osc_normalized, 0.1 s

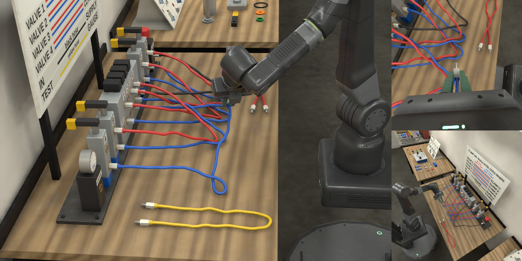R 449 40 127, 18 -53 -83, -95 -31 0, 15. Base. Camera 302 1563 1025, 13 -83 -54, -99 -13 -5

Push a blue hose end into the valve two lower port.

[0.075, -0.031, 0.059, -0.020, -0.010, 0.167, 0.99, 0.000, 0.000, 0.000]
